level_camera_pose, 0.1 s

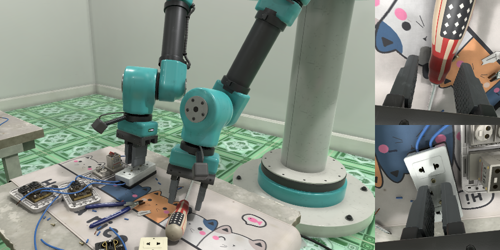R -128 324 687, -8 99 -11, -77 0 63, 13. L 1 340 536, -20 97 -16, -97 -17 17, 45. Camera 660, 0 32 95, 100 -1 0
R468581422492599489423500563013 L500585384480597484403483517045

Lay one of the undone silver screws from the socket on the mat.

L502578385480597485403483517045
